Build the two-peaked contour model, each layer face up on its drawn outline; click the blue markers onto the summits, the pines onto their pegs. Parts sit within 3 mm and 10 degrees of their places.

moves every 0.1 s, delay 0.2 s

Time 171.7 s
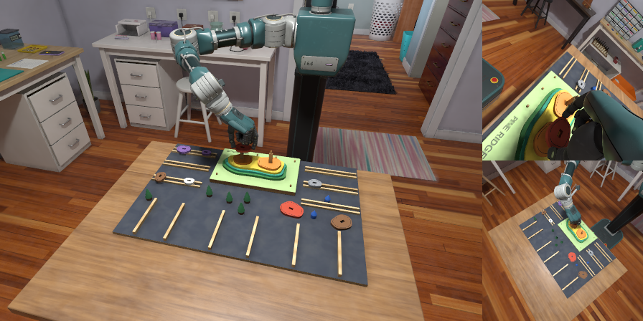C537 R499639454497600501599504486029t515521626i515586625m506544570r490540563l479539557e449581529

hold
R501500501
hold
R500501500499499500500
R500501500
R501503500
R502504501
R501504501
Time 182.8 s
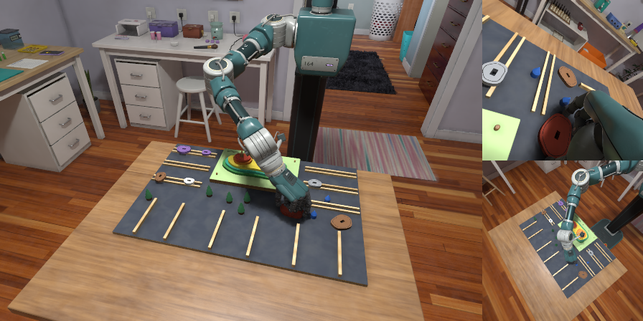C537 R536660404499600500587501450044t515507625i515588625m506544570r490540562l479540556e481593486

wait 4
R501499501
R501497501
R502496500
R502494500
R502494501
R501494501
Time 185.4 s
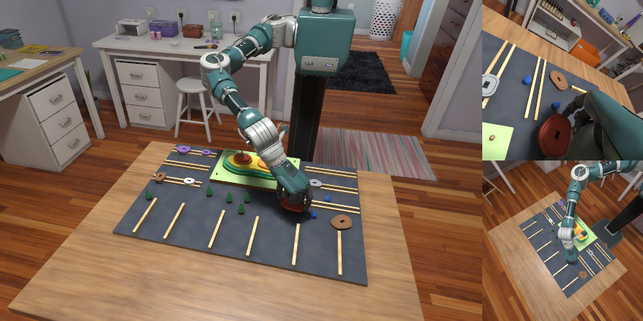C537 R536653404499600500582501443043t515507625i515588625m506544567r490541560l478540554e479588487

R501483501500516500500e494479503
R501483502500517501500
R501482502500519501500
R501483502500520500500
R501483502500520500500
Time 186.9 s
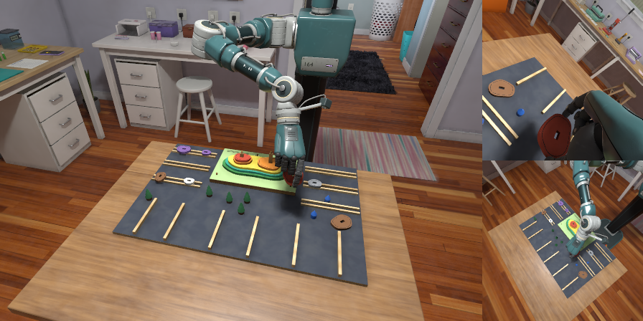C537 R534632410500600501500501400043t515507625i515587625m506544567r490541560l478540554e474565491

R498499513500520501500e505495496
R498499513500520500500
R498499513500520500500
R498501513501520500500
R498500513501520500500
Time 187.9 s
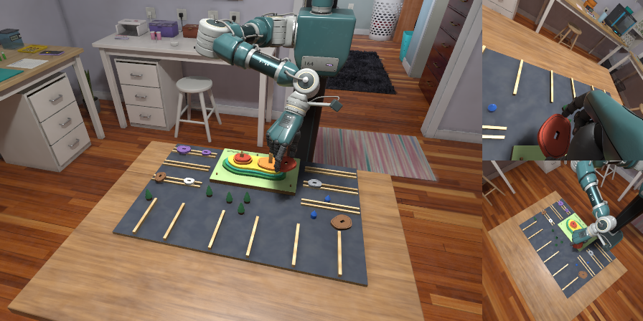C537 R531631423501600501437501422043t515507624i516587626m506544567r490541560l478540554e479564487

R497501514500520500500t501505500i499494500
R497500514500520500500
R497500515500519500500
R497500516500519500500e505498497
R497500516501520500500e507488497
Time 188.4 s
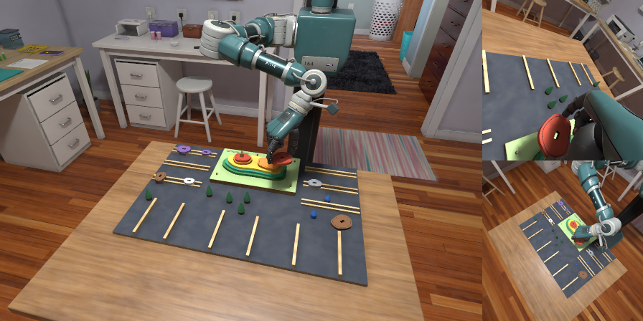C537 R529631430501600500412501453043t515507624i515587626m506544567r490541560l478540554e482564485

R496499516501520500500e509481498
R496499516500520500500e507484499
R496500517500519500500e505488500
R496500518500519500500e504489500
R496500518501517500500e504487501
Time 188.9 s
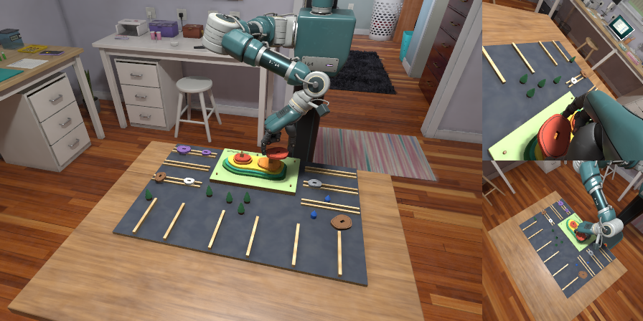C537 R526632438502600500401502486043t516507624i514587625m506544567r490541560l478540554e485559484

R497500517501515500500e503487502
R497501515500513500500e501493502
R497503514500511500500
R498506510500507500500
R499508506
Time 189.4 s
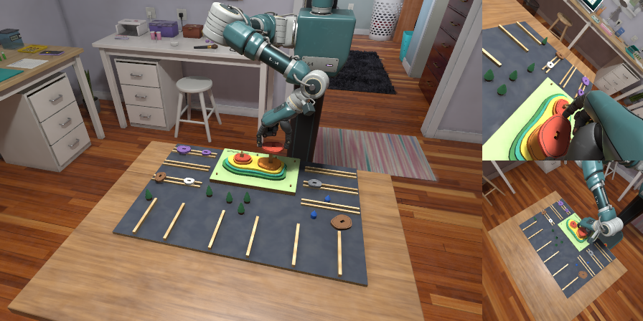C537 R524632446502600499401502515043t516507624i514587625m506544567r490541560l478540554e486553485

R500506503
R501504502
Rt499505500i501495500
hold
hold
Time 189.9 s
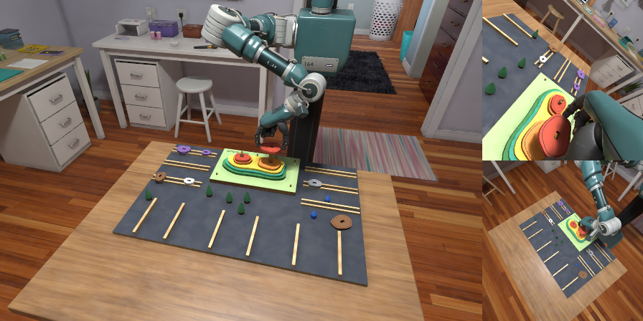C537 R523635449502600499402502521043t516507624i514587625m506544567r490541560l478540554e485555485

R501500500
R501500499501499501500
R501501499
R500501500501498501500
R500502500
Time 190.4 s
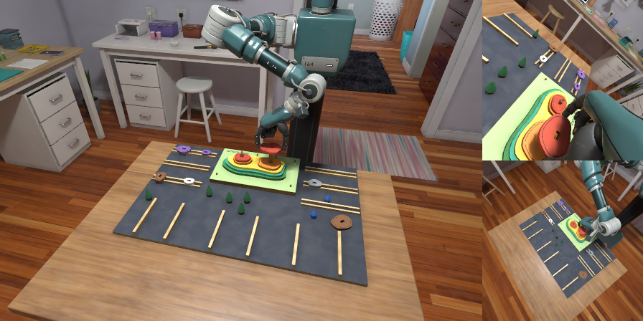C537 R523635449502600499402502521043t515507624i515587625m506544567r490541560l478540554e485555484

R501502500
R501503500
R501504501
R501504501
R501504501
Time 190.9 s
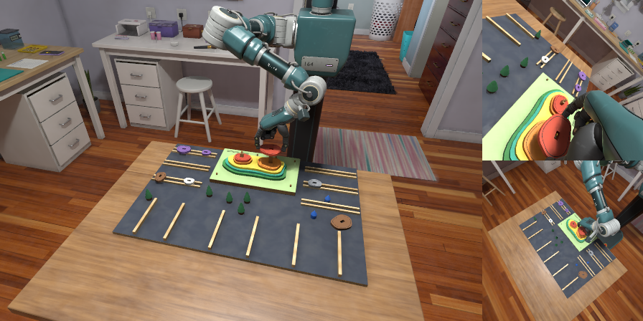C537 R523637448501600501402501519043t515507624i515587625m506544567r490541560l478540554e486556484

R501503501
hold
hold
hold
R501499501499501500500
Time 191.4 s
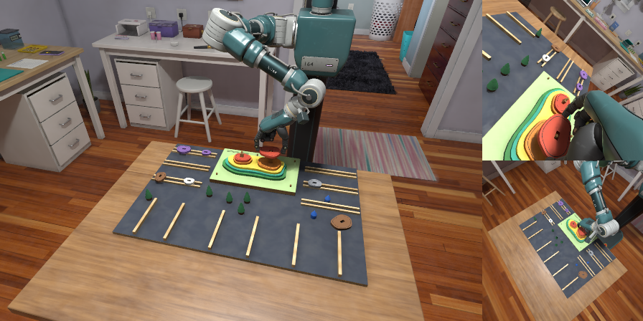C537 R523639449501600500402501519043t515507624i515587625m506544567r490541560l478540554e486557484

R502499501499502500500
R502500501
R501502501
R501502500
R501502500
R501503501
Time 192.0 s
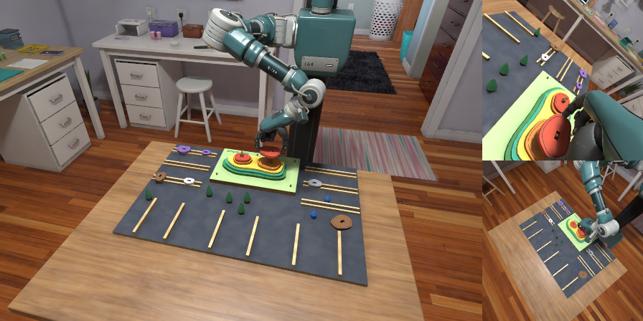C537 R523639449501600500402501521043t515507624i515587625m506544567r490541560l478540554e486557483

R501504501
R501505501t501505500
R501504501
R501504501499500500500
R501504500
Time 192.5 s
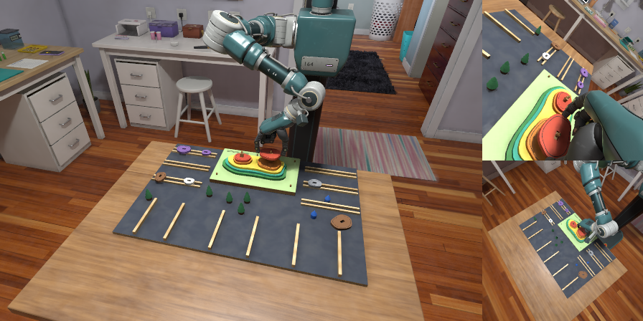C537 R523641449501600500402501521043t515507624i515587625m506544567r490541560l478540554e486558483

R501505501
R501505501
R501505501
R501505500
R501505501
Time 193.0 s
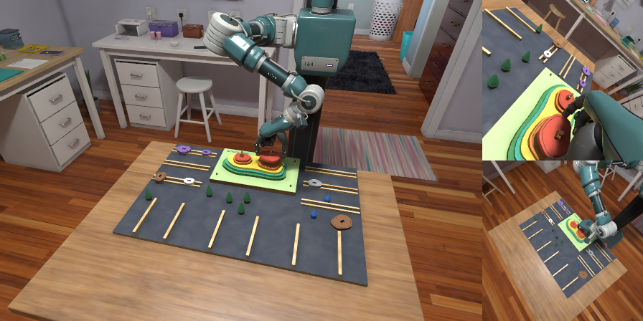C537 R523643449501600499402501521044t515507624i515587625m506544567r490541560l478540554e486560483

R501505501
R501504500
R501504500
R501504500
R501505500
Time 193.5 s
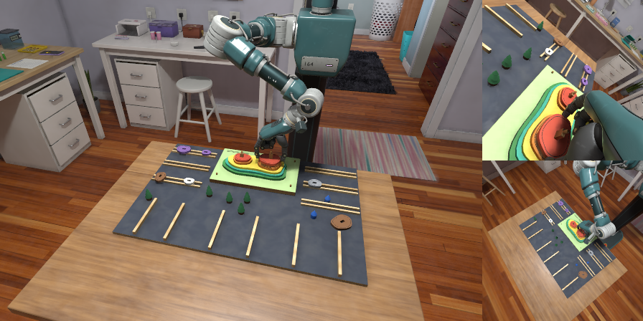C537 R523646449501600499402501521044t515507624i515587625m506544567r490541560l478540554e486562482

R501504501
R501502501e502499499
hold
hold
hold
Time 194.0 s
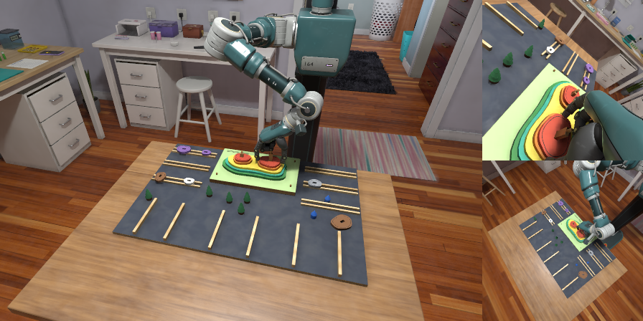C537 R523648448501600499402501521044t515507624i515587625m506544567r490541560l478540554e487563482

Rt501503500i500498500
Rt499500500i500500501
Rt500499500i500501500
Rt500498500i500501500
Rt500497500i500502500
Rt500497500i500503500
Rt500495500i500505500m500500503r500500502l500500502
Rm500500505r500499503l500499503
Rt500497500m500500505l500499504
Rm500500504r500499503
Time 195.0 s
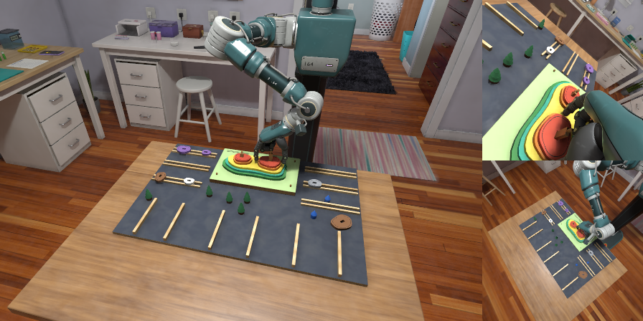C537 R523648448501600499402501521050t515502624i515592626m506543568r490541561l478540555e487562482

Rt500499500
Rr500500502l501500501
R501498501m500500501
R501496501
R501492501
R501487501
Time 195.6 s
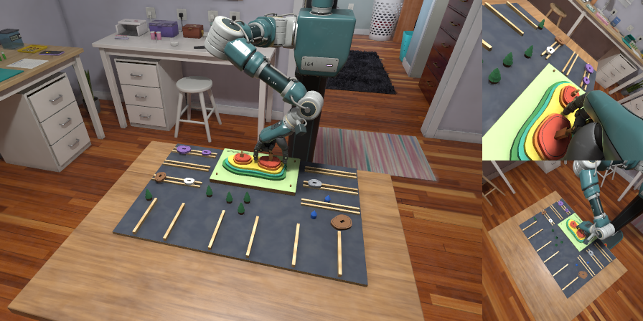C537 R523648448501600499402501521054t515499624i515594626m506543574r490540565l479539559e487562482

R501482501
R501477501
R501477501
R501479500
R501485500
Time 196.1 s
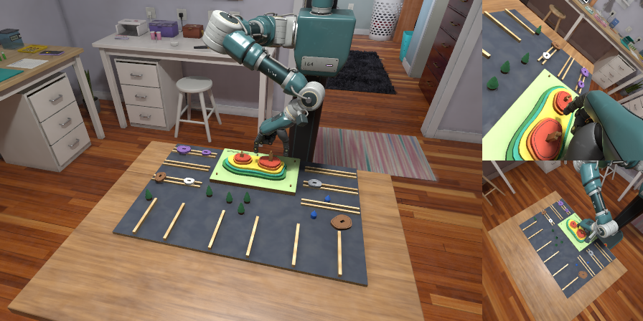C537 R523640449501600499402502521054t515499624i515594626m506543574r490540565l479539559e486558483

R501489501
R501494501
hold
hold
hold
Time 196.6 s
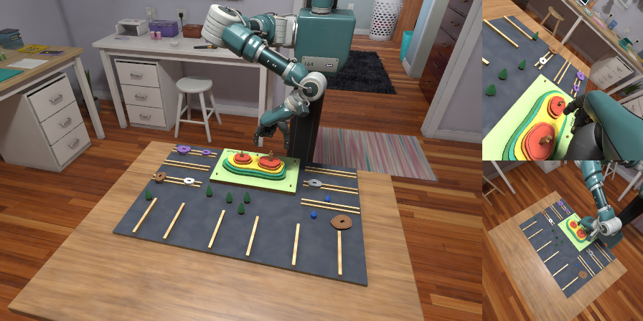C537 R523634449501600499402501521054t515499624i515594626m506543574r490540565l479539559e485555485

R502500499t500505500i500496500
R504500497
R507500494500498500500i500496500
R511500491500497500500t500503500i500497500m500500499
R514500486500496500500t500505500i500495500m500500497r500501498l500500498e515499491
R517500482500495500500t500501500i500499500m500501500r500500501l500499500
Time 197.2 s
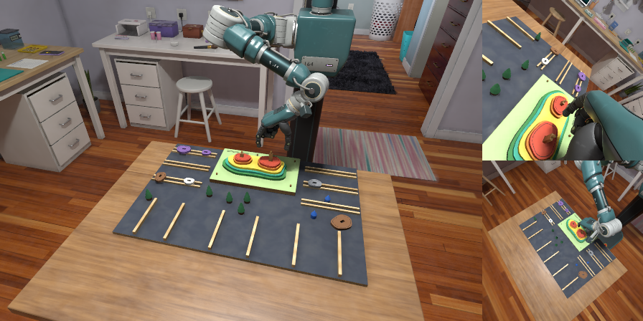C537 R524634447501600499402501520048t515504624i515590626m506543574r490540565l479539559e486555484

R520499478500492500500t500499500i500501500m500500501l500500501
R523500475500490500500
R526500470500488500500
R529500468500485500500
R531499466499483500500
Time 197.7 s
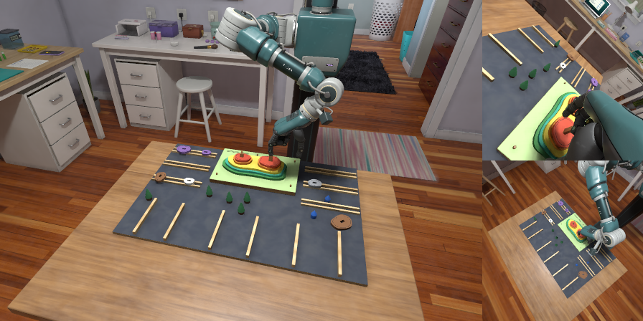C537 R534634435501600500400501506046t515505624i515589626m506543574r491540566l479539560e496555478

R532498466499483500500e532503490
R532498465499482500500e533503491
R532499465499482500500e532505492
R531499465499482500500e530510492
R531499465499483500500e527520492
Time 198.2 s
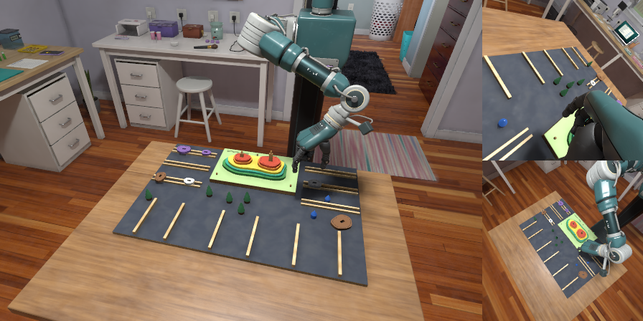C537 R550634417501600501403501477046t515505624i515589626m506543574r491540566l479539560e512558473

R531503465499484500500e526532492
R530509466499485500500e528538493
R526519470499487500500e529541495
R521528476499490500500
R514534484499494500500e524542502
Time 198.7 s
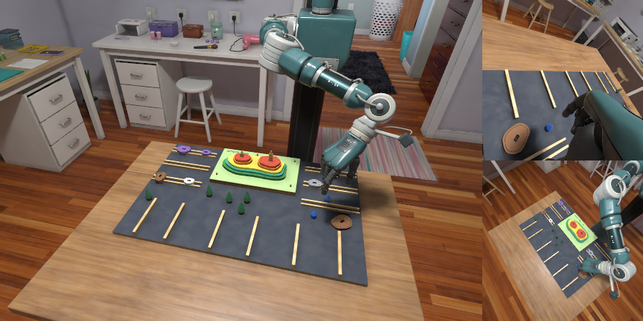C537 R565636399501600501413502450046t515505624i515589626m506543574r491540566l479539560e526569469

R508534491e518541504
R502532497e512535505
R500528499e509526504
R500522501e507518504
R500517501e507513503
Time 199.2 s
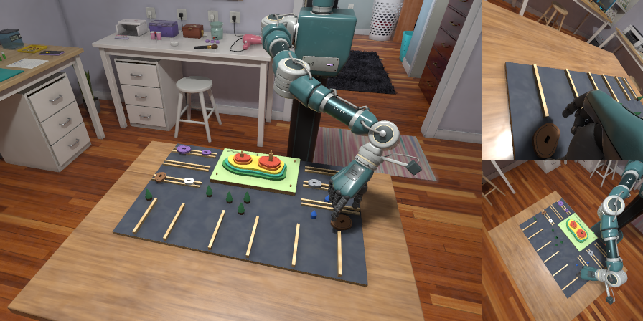C537 R570652393501600501417501444046t515505624i515589626m506543574r491540566l479539560e537588470

R500510501e505507502
R500507501
R500503501
hold
hold
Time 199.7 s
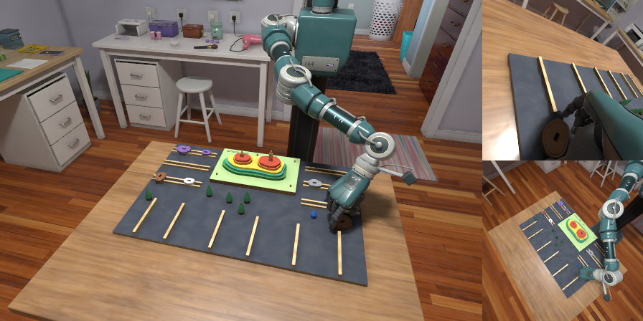C537 R570659393501600501417501444046t515505624i515589626m506543574r491540566l479539560e539594471

hold
hold
R500499502
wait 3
R499500501
hold
R500501502
hold
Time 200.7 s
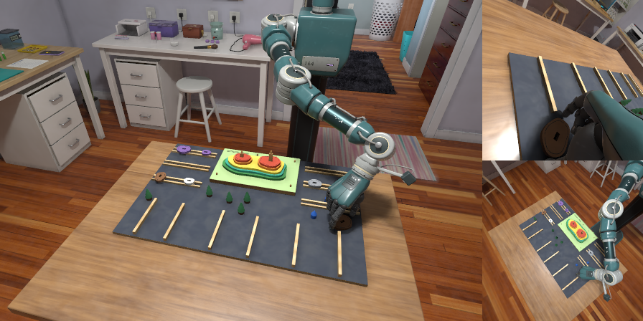C537 R570659393501600501417501444046t515505624i515589626m506543574r491540566l479539560e539594471

hold
R500500501
hold
R500501501
hold
hold
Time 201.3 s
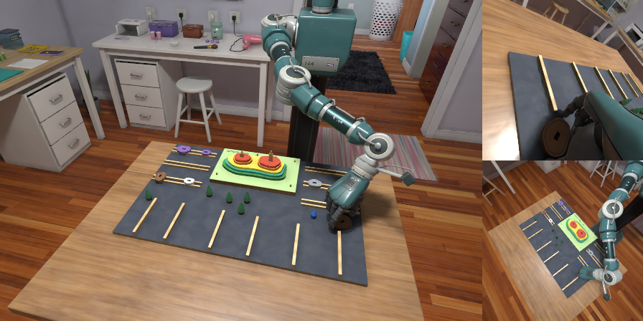C537 R570660393501600501417501444046t515505624i515589626m506543574r491540566l479539560e539594471

hold
hold
R500500501
hold
R500501501
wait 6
Rt500505500i500495500
R500501502t500510500i500490500
Rt500502500i500497500r500500499l500500499
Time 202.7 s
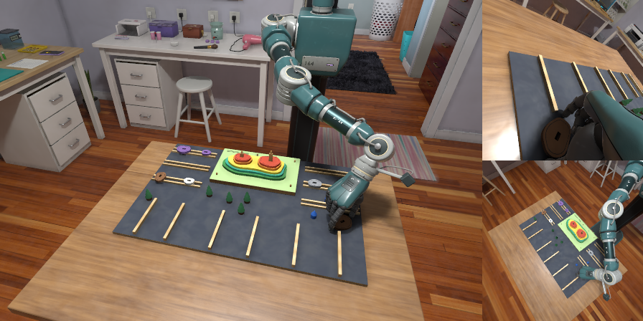C537 R570660393501600500417501444046t515505624i515589626m506543574r491540566l479539560e539594471

R501501502t500503500i500494500m500500497r500500497l500500497
Rt500503500i501494500
Rm500500497r500500497l500500497
Rm500500497r500500497l500500498
Rt500504500i500494500m500500497l500501498
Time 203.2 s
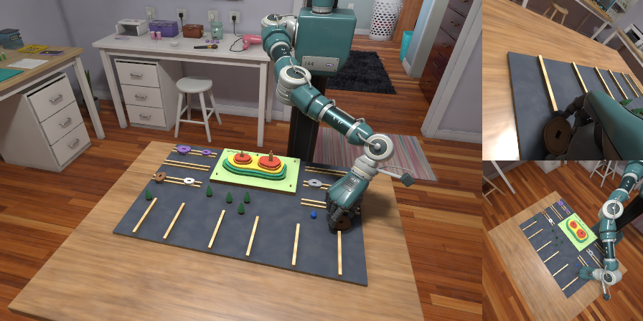C537 R569660393500600500417500444039t515511625i515585625m506544572r491540564l479539558e539594471

Rm500500497r499501498
Rl500501499
hold
Rr500501499
hold
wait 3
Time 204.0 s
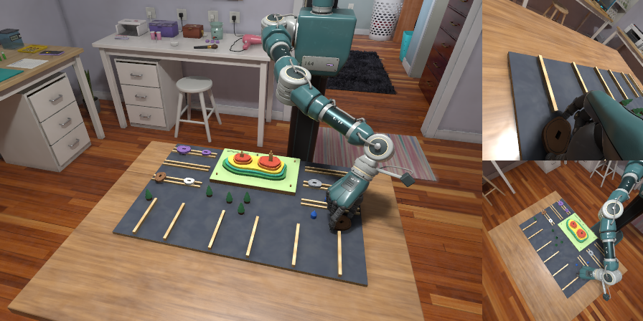C537 R570660393501600500417501444037t515512625i515584625m506544567r490541560l478541555e539594471

R501500502
R501498502
R501497502
R500495501
R500494501
R500493501
R500494501
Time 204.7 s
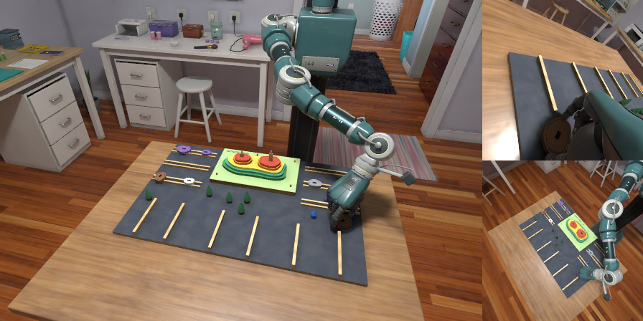C537 R570659393501600501417501444036t515512625i515583626m506544567r490541560l478541555e539594471

R500495501
R500496502
R500496501
R500497501
R500498501
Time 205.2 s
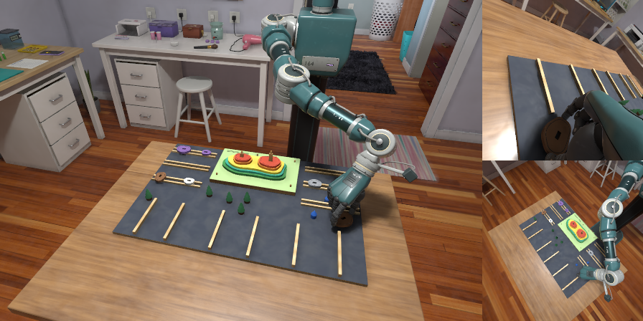C537 R570657393501600501417501444036t515512625i515583626m506544567r490541560l478541555e538593471

hold
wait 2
R500498501
R500496501
R500493502
R500491502
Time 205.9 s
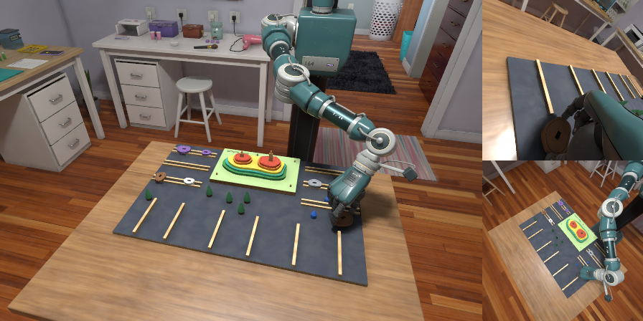C537 R570656393501600501417501444036t515512625i515583626m506544567r490541560l478541555e538592471

R499487502
R500483502
R500480503
R500478503500501501500
R498474503500503501500
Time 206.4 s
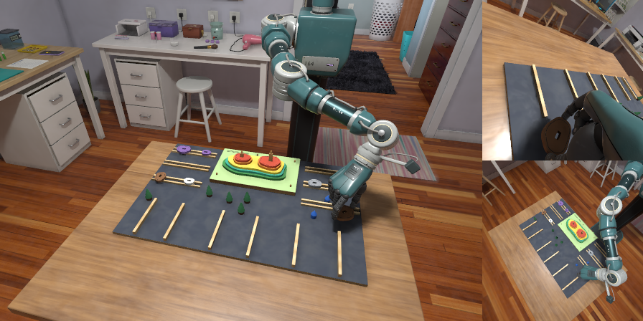C537 R570650393501600501417501444036t515512625i515583626m506544567r490541560l478541555e536590470

R498471504500505500500
R495469507500507500500
R492471511500508500500e491484498
R487478516500509500500
R482487521500510500500
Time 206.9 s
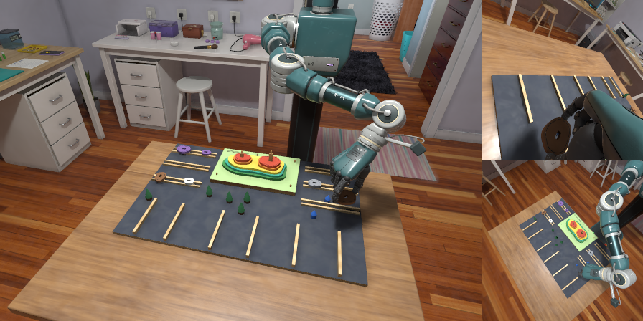C537 R568636395500600500413501451036t515512625i515583626m506544567r490541560l478541555e533584469

R480494524500510500500
R479498526500511500500e474498502
R480500526501511500500e475490503
R480500526501512500500e477483503
R480501526501512500500
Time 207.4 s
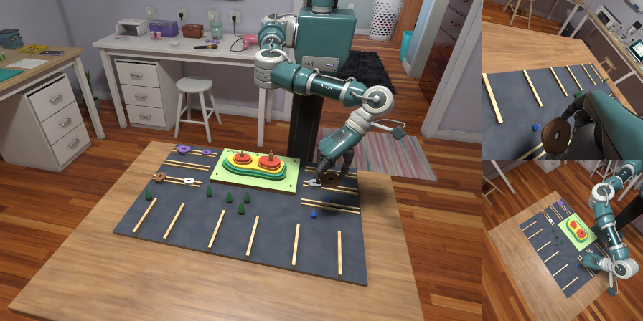C537 R559631406501600499405500467036t515512625i515583626m506544567r490541560l478541555e521580469

R479499526500512500500
R479500526501511500500
R479501526501511500500
R480501526500511500500
R480501526500511500500
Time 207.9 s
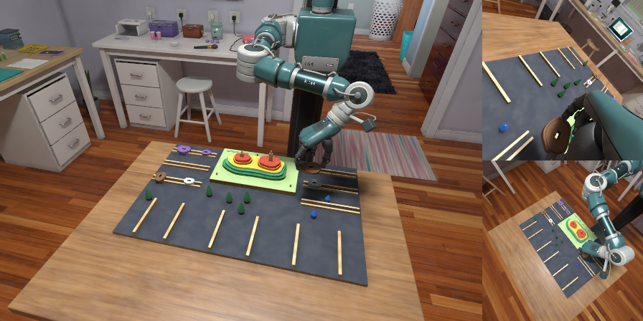C537 R548631419501600499401501487036t515512625i515583626m506544567r490541560l478541555e508577471

R480499526500510500500
R480500525501509500500
R480500525501508500500e494434510
R480500525501508500500e502419511
R479497526500507501500t500505500i501495500e496442514
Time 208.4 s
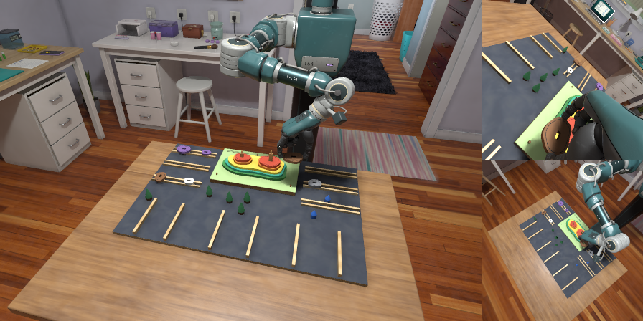C537 R537632432501600499400501504036t515512625i515583626m506544567r490541560l478541555e496574476

R480499525501504500500e484481513
R482500521
R484500518
R488502516
R491502513
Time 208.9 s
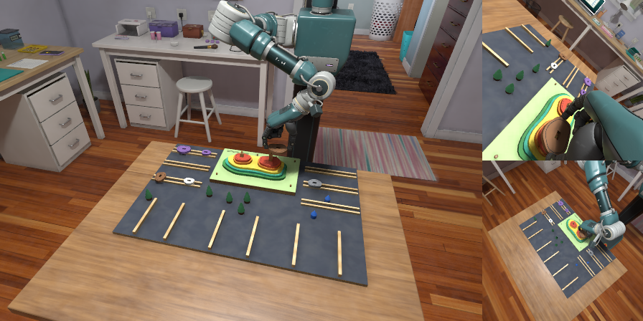C537 R527632444501600499401501512036t515512625i515583626m506544567r490541560l478541555e491552482

R495505509
R497507506
R499507503
R500504501
hold
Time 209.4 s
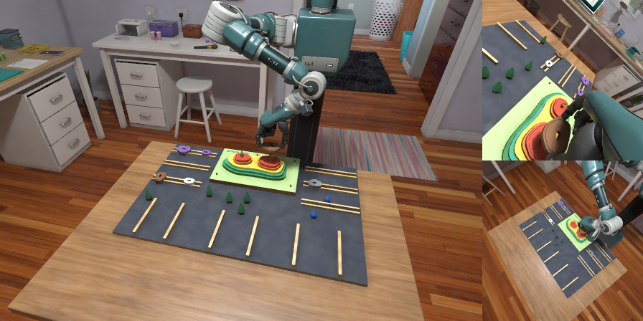C537 R523634449501600500401501511036t515512625i515583626m506544567r490541560l478541555e485553485

hold
hold
hold
hold
R502500500
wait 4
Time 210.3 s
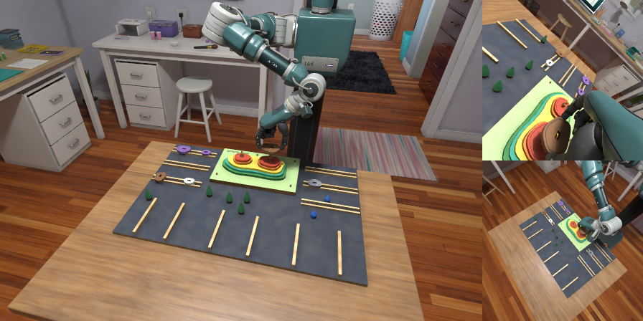C537 R523635448501600500401501511036t515512625i515583626m506544567r490541560l478541555e486553485

R501500501499501500500
hold
R501500501499501500500t502505500i500495500
R501501501500501500500
R501502501500501500500
R501503500
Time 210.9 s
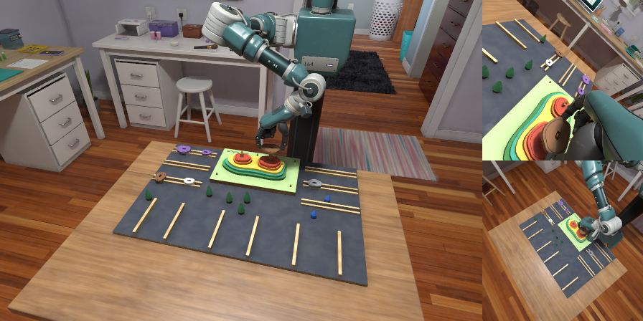C537 R523635448501600499401501513036t515512625i515583626m506544567r490541560l478541555e486553485

R501504500t499505499
R501504501
R501504501
R502503501
R502502501
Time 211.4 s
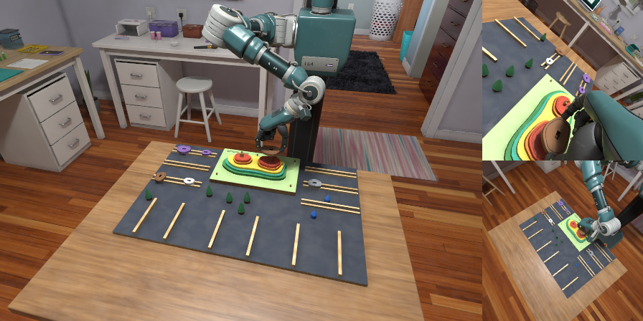C537 R523637448501600499401501513036t515512624i515583626m506544567r490541560l478541555e486555484

hold
hold
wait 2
R501500500501499501500
hold
R501501500
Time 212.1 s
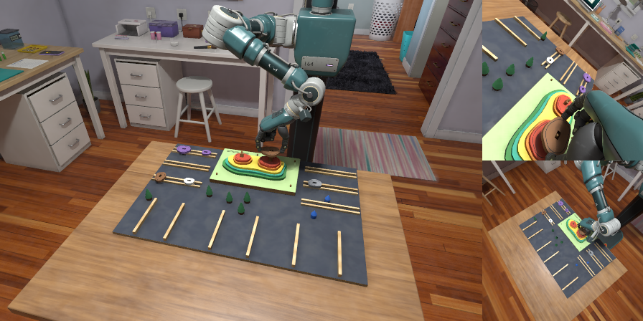C537 R523638448501600499401501513036t515512624i515583626m506544567r490541560l478541555e486555484

R501502501500499500500
R501503501
R501503501
R501503501
R501504501
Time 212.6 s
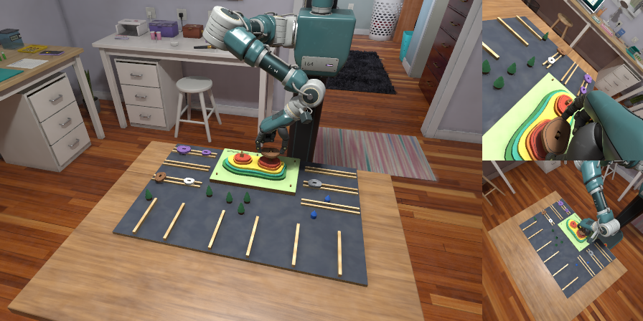C537 R523640448500600500401500512036t515512624i515583626m506544567r490541560l478541555e486556483

R501504501
R501504500
R501504500
R501505501
R501505501
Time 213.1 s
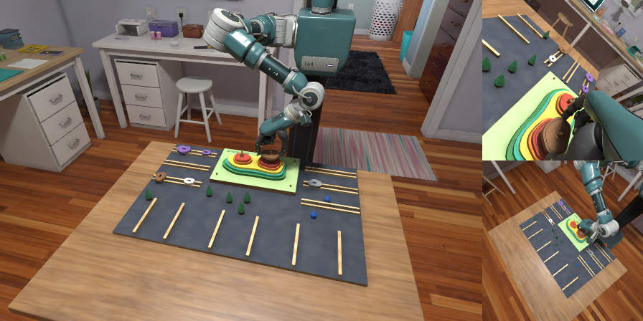C537 R523642448500600500401500512036t515512624i515583626m506544567r490541560l478541555e486557483

R500504501
R500504501
R501504501
R501505501
R501504500
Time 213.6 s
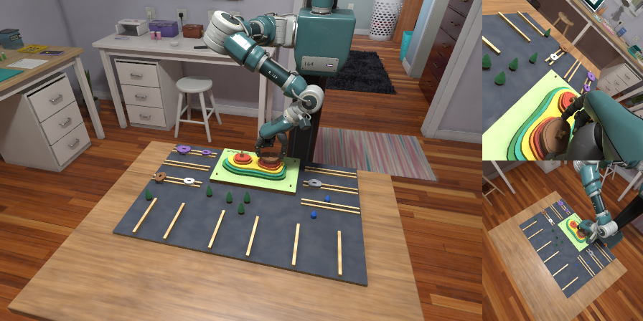C537 R523644448500600500401500512036t515512624i515582626m506544567r490541560l478541555e487559483

R501504500
R501503500
R501502501e502499499
hold
hold
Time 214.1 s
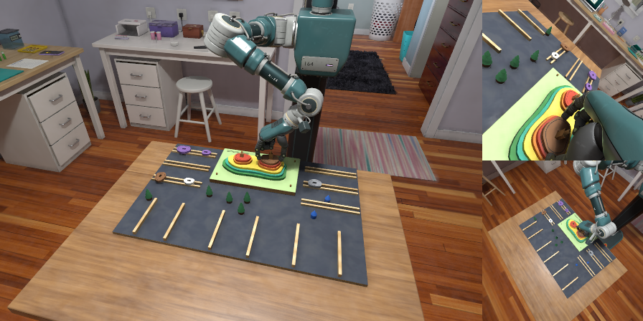C537 R523646448500600500401500512036t515512624i515583626m506544567r490541560l478541555e487560482

hold
Rt500502500i500498500
Rt500501500i500500501
Rt500499500i500501500
Rt500498500i500501500
Rt500497500i500502499
Rt500497500i500503500
Rt500494500i500505500m500500503r500500502l500500502
Rm500500505
Rm500500505
